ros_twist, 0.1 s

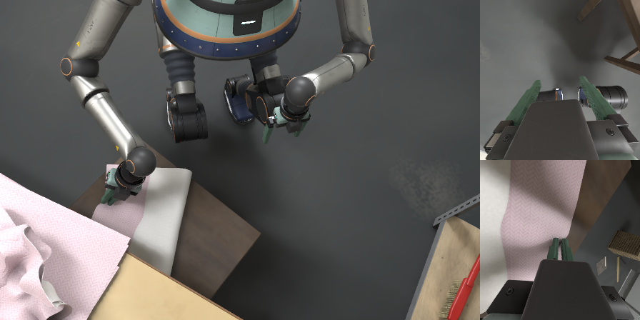R 390 -420 460, -1 -46 -89, -34 -83 44, 6. L 347 67 535, 0 0 -100, 0 -100 0, 80. Camera 817 -319 1629, -36 21 -91, 28 95 11

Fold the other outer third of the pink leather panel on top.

right_twist: {linear: {x: 0.004, y: 0.019, z: 0.003}, angular: {x: 0.00, y: 0.00, z: 0.00}}
right_gripper: {position: 0.006}
left_twist: {linear: {x: 0.000, y: 0.001, z: 0.000}, angular: {x: 0.00, y: 0.00, z: 0.00}}
left_gripper: {position: 0.080}
